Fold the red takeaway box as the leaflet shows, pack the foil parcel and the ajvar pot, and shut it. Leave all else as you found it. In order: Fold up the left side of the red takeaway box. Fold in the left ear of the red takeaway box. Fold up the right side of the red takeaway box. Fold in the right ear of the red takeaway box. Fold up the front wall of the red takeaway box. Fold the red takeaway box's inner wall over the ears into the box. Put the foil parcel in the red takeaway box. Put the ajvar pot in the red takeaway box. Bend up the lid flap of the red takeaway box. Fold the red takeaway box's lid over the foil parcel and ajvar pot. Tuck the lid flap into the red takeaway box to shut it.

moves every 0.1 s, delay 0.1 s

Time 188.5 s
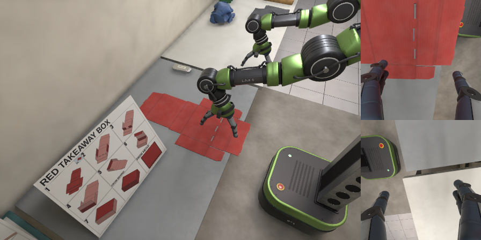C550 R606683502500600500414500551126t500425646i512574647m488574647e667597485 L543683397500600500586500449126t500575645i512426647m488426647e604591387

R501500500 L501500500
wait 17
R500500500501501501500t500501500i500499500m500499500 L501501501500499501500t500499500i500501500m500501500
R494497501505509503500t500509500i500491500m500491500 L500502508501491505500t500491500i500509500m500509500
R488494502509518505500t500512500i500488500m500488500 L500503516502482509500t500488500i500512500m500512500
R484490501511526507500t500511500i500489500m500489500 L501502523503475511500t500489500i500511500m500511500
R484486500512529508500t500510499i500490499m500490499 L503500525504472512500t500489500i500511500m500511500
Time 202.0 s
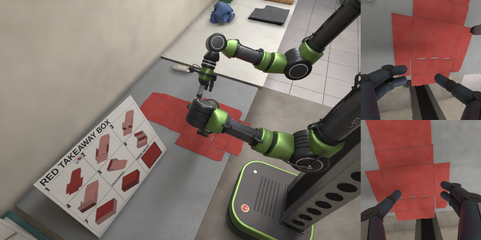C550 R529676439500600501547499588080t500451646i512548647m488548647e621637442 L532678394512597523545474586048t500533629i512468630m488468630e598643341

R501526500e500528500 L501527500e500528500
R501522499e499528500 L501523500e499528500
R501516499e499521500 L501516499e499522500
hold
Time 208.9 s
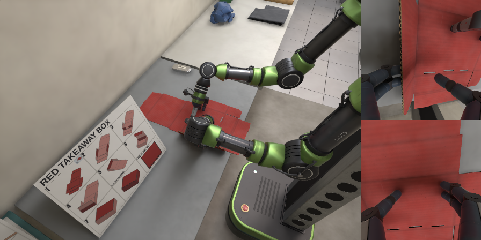C550 R523706436500600501546499589080t500451646i512547647m488549647e617648442 L530700398511597523544474586050t500533629i512466631m488466631e597655341

Ri500504500 L515503530
Rt500496500m500492500 L513508526i500504498
L511512522m500504498
L507511514i500504499m500504499
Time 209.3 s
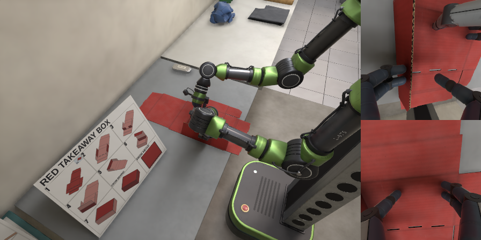C550 R524706436500600501546499589081t500451646i512548646m488549646e617648442 L535699407511597523544475586049t500533629i512466631m488466631e598655342

L504507506i500504499
Rm500492501 L502499493i500504500
L504494482m500504500
L510493468
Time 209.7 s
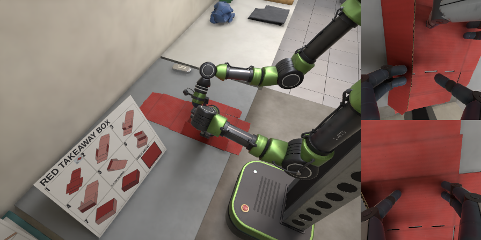C550 R524706436500600501546499589081t500451645i512548646m488549646e617648442 L537700410511597523544475586048t500533629i512468630m488468630e599655342

L517496458
L523503453
L526511455i500500501m500500501
L524520467i500499501m500498501
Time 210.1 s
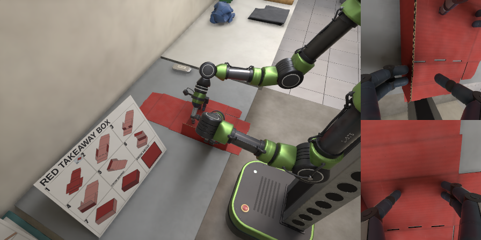C550 R524706436500600501546499589081t500450645i512548646m488548646e617648442 L541698398511597523544474586045t500533629i512470630m488470630e607655338

Rt500497500 L522525482
Rm500492501 L522518500500497500500i500498500m500498500
L523508515500494501500
L518499527501489502500
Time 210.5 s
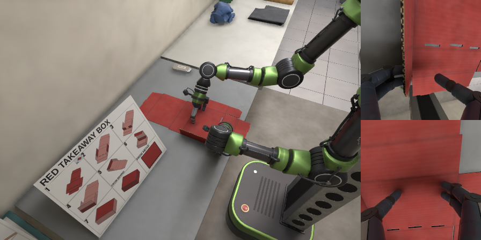C550 R524706436500600501546499589081t500450645i512548646m488548646e617648442 L549704390511597524544474586047t500533629i512469631m488469631e616654335

L510495533501486502500
L501496531502485502500
L494497527502485502500
L490498522502486502500
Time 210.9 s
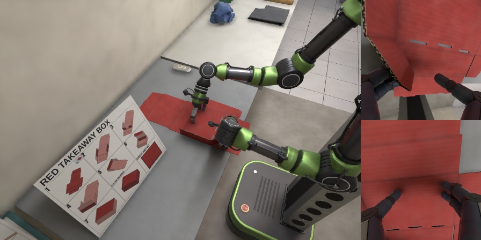C550 R524706436500600501546499589081t500450645i512548646m488548646e617648442 L553703399506597525532475591048t500533629i512467631m488468631e621654331

L487498521502486501500i500502500
Rt500498501 L480499522502484501500
L472499524502481502500
L464500521502480502500
